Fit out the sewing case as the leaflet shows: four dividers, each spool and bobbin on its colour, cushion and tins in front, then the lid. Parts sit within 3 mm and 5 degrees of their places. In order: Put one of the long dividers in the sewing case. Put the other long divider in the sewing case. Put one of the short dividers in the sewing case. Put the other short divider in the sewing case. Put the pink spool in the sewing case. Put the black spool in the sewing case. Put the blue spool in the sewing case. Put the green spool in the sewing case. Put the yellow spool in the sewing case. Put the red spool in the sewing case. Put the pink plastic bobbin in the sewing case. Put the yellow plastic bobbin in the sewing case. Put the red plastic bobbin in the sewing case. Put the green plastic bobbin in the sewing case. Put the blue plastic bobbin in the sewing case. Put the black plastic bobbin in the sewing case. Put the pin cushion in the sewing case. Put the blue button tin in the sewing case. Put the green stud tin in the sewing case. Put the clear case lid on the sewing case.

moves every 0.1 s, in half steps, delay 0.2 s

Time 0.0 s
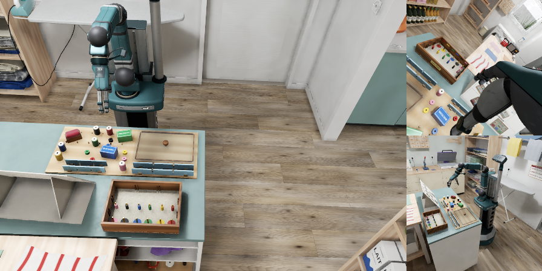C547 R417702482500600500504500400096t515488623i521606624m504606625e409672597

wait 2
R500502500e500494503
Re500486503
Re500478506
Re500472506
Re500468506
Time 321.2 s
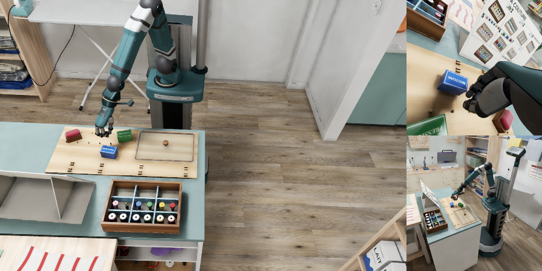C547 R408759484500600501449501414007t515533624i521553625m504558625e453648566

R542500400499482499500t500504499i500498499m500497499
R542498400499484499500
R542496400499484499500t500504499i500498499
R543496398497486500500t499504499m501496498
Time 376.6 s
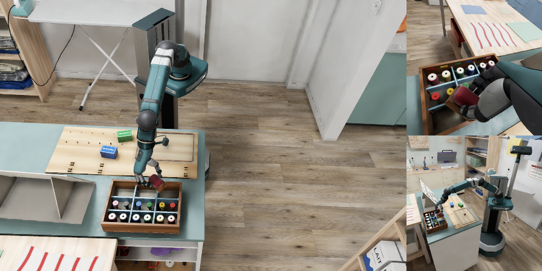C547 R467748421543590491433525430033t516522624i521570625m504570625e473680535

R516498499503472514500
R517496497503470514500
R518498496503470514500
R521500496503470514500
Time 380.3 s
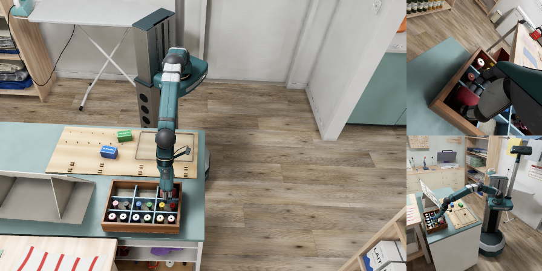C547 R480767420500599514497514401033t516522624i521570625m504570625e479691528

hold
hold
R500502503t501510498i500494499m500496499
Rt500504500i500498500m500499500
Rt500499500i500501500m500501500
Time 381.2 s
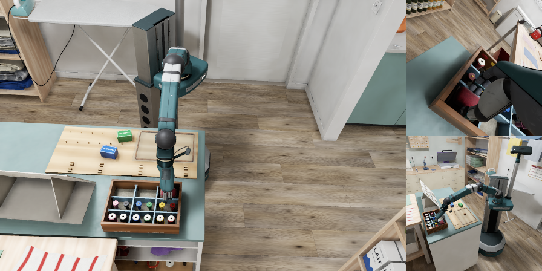C547 R480767420500599513497513401036t514520625i521571625m504571625e480691528

Rt500496500i500503500
Rm500502500
Rt500495500m500503500
Rt500495500
R500500500t500494500
Ri500502501
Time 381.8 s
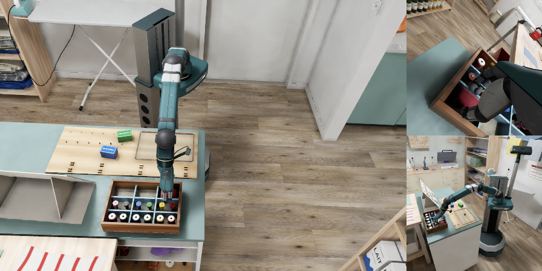C547 R480767420500599513497513401039t514519624i521573625m504575625e480691528

R500496500t500494500m500501501
R501490501t500494500i500499500
R500486500
R500484500m500499500
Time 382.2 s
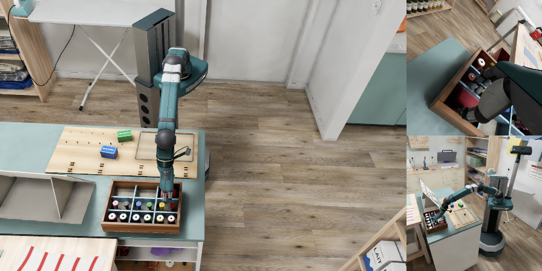C547 R480766420500599514497514401042t514518624i521575626m504576626e480691528

R500488500
hold
R500498500
hold
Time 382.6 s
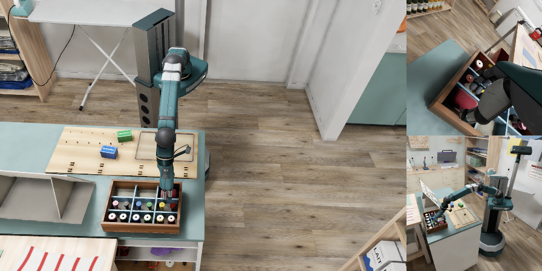C547 R480764420500599514497514401045t514515624i521574625m504575626e480691528

Rt501503500m500498499
R500502500503500500500t501504500i500498500
R500504497508500500500t501509499i500495499m500497499
R501506493511500500500t501512499i500493499m500496499
R501506493513500499500t500504500i500497500m500496500
R501508493513500499500t500502501m500497501
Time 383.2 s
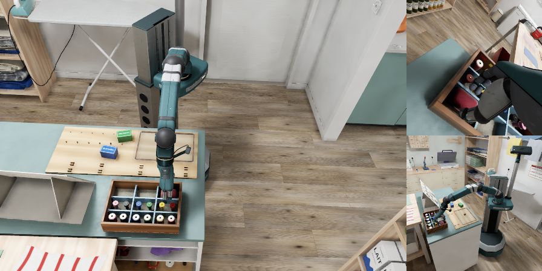C547 R480765419501598517497517402036t515520624i521570625m504573625e480696526

R501508496511500500500t500499501m500501501
R501508501508500500500t500505500i500497500m500499500
R500504506t500502500i500499500
R499500507t500506498i500497499m500496499
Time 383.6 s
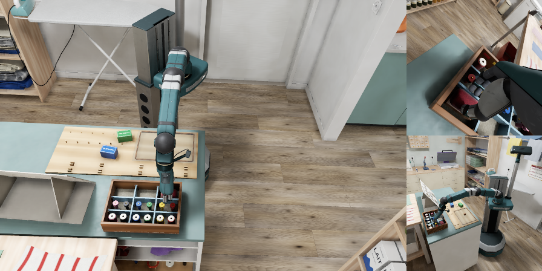C547 R481766418501597526497526403030t515524624i521569625m504570625e480706522

R497500506t500499500i500502500m500499500
R497498506
R497496506
hold
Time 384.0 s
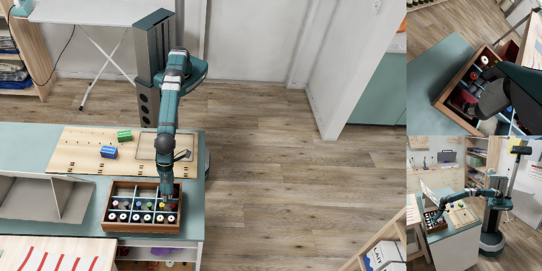C547 R480767420501596526497526404025t515528624i521567625m504568625e479704523

R499502504
Rt500499500
hold
R500498500
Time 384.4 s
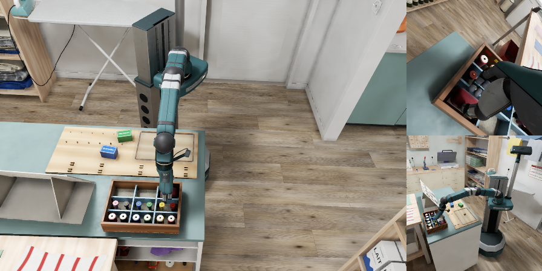C547 R480767421501596527497527404028t515526624i521569625m504568625e479702523

hold
Rm500501500
R500498500
R500494500497500500500t500498500i500502500m500502500
R500496500494500500500
R499498501492500500500t500496500i500503500m500503500
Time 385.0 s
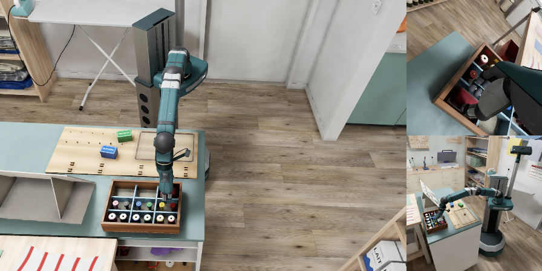C547 R480766421501596526497526404029t515525624i521569625m504569625e479701524

R499500501489500500500
R499500501489500500500t500497500i500503500m500503500
R500498500489500500500t500498500
R499500501492500500500t500498500m500502500
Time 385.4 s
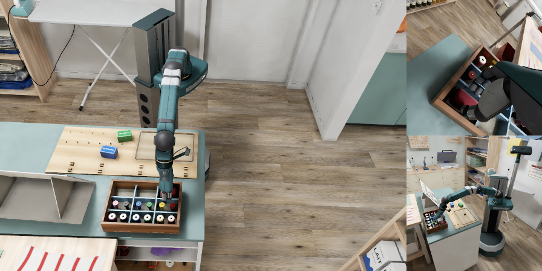C547 R480766420501598520497520402035t515521624i521572625m504572625e479694526

R499504501494500500500
R499504501
R499506501497500500500
R500506503
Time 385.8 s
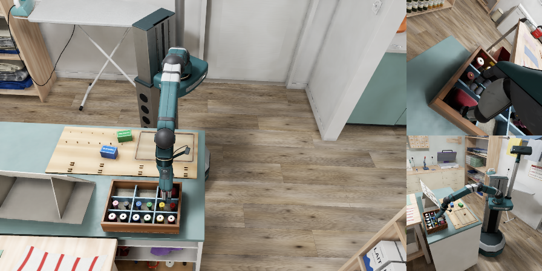C547 R480766420500599515497515401039t515520624i521574625m504574625e479691528

R500504503500500500500t500498501
Rt500497501
Rt500496501
hold
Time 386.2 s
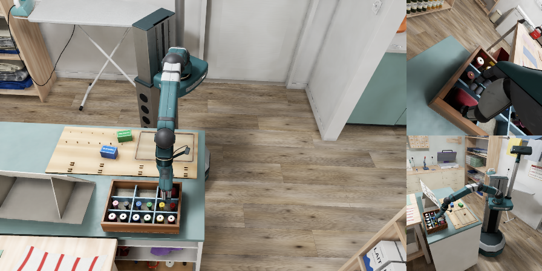C547 R479766421500599514497514401037t515522624i521574625m504574625e479691528

Rt500496500
R500504500t500495500
hold
R500502500t500495501
R500502500t500495501
R499502499
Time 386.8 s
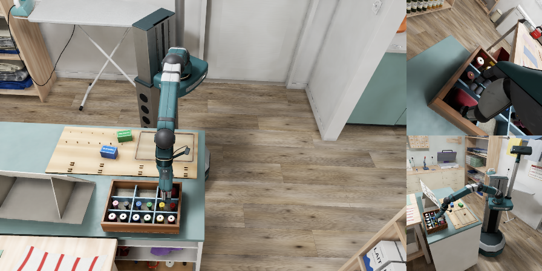C547 R479766420500599514497514401039t515520624i521574625m504574625e479691528

R499504499
hold
Rt499496500
hold
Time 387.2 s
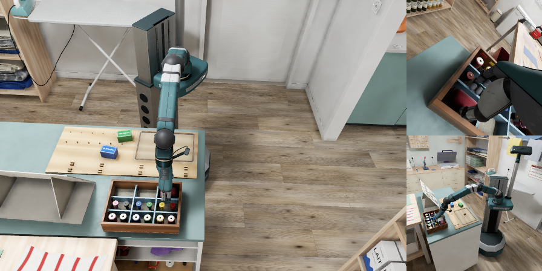C547 R479767420500599514497514401041t516518625i521574625m504574625e479692528

Rt499497500
hold
R500502500
R501502499
Rt498498500
R501502499
R499502499
R497502497
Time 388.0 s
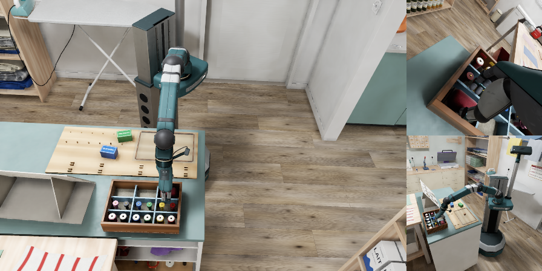C547 R479767420500599514497514401041t515518625i521574625m504574625e479692527

Rt499500500
hold
Rt499502499
hold
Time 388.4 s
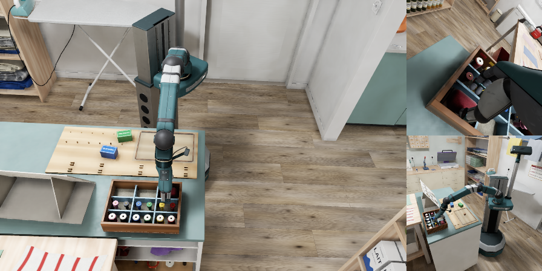C547 R479767419500599514497514401041t514518624i521574625m504574625e479693527

Rt499503499
R501502499t500503500
hold
R500502497
hold
Rt501503500
hold
Rt501504500
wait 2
R500502497
hold
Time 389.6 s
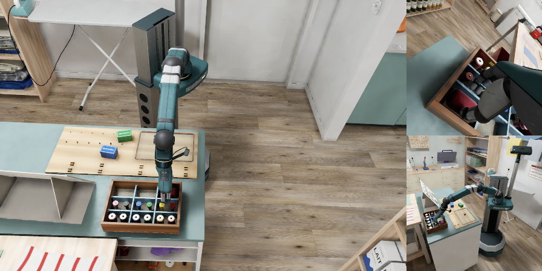C547 R479767419500599514497514401040t515519624i521574625m504574625e479693527

R499502496t501503500
R500498497
R500490497
R501480499
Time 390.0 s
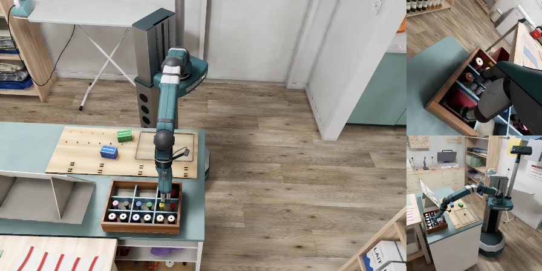C547 R479766418500599514497514401039t515520624i521574625m504574625e479694527

R500468500t501500500
R501462501t500498500
R500468500
R500478500
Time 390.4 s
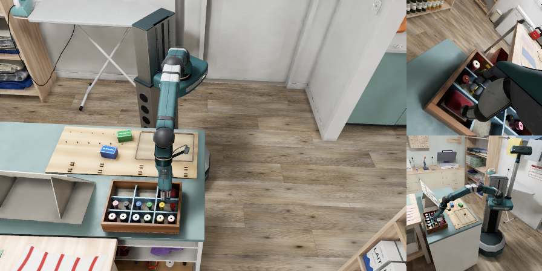C547 R479761418500599514497514401038t516521624i521574625m504574625e479692527

R500490500
hold
hold
hold
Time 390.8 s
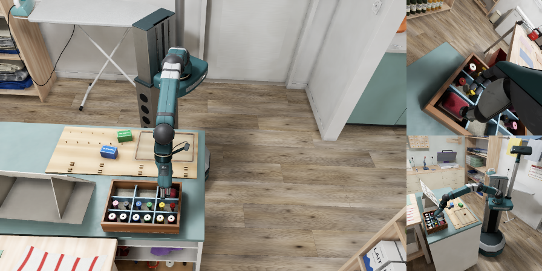C547 R479758418500599514497514401039t515520624i521574625m504574625e479692528

R501508499504500499500t500503500i500499500m500499500
R504518499508500500500t500507499i500497500m500498500
R507528499513500499500t500504500i500496500m500496500
R507530499516500499500t500503500i500498500m500498500
R504528499514500500500i500497500m500496500
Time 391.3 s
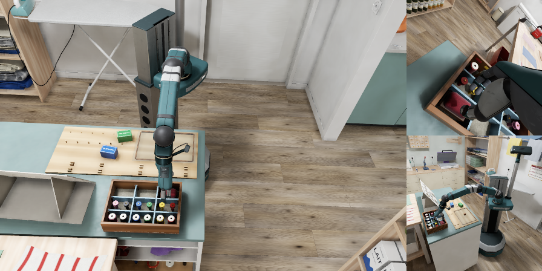C547 R480761418501598519497519402032t516524624i521571625m504572625e479697525

R503524500511498500500t500502500i500499500m500499500
R501514504t499500500i500498500m500498500
R501506507t500504500
R499500507t500499500i500501500m499500500
